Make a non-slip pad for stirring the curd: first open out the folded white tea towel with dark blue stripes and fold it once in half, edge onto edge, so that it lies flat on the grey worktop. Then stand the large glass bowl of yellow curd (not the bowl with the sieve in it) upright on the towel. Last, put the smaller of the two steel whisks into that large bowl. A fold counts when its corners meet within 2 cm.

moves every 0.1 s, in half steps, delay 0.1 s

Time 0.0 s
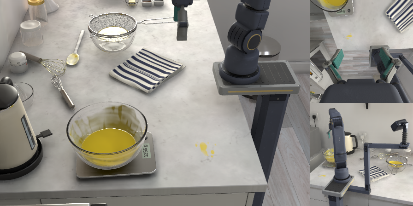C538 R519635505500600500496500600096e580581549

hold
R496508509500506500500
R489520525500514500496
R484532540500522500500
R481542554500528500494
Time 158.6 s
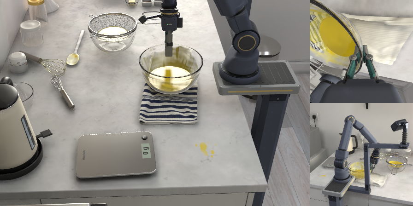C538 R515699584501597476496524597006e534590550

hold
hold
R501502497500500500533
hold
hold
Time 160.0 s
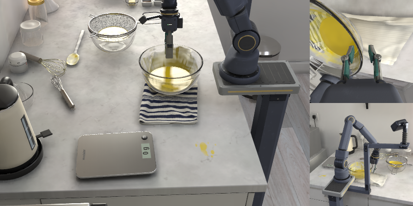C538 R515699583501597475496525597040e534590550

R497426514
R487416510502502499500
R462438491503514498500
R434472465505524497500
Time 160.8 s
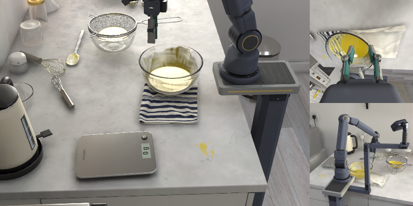C538 R498681577499598480518519596040e542586542

R415504444506532499500
R414506442506532499500
R416506443506532499500
R415504444506532499494
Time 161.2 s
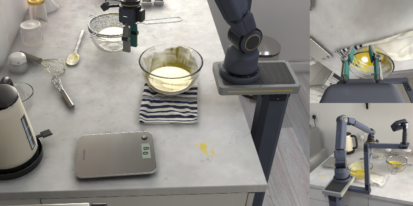C538 R479682564498599486541514590043e533591533

R413502445506532499500e452544452
R413502445505532497500
R413502445507532496504
R413504445506532499500
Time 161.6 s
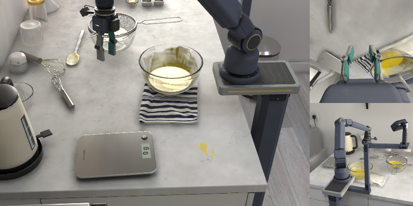C538 R460683552498600492562508578042e523600523

R414504447506532499500
R416504446506532499500
R422512449506530499500
R433526454504528500500
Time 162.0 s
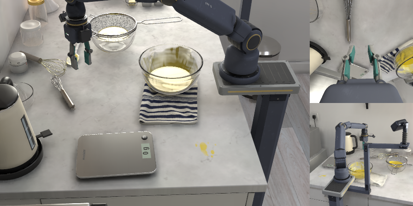C538 R441683540499600498580502561037e511614518

R454554474502518499500
R476576491
R490572499e487534489
R498552501
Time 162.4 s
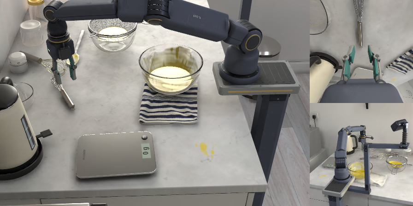C538 R431694533501600500587499549037e503627518

R499526503
R501508502
hold
hold
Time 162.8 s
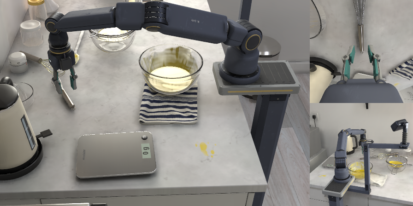C538 R431702533500600500587500549037e502631517

R500522500500500500503
R499542503500500500497
R501546502
R502538499
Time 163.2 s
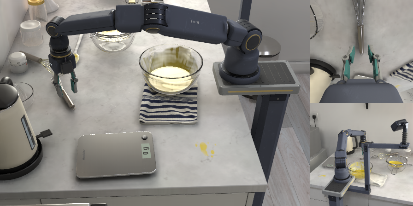C538 R431706533500600500587500549037e501632516

R501532497
R500528500
R498518501
hold
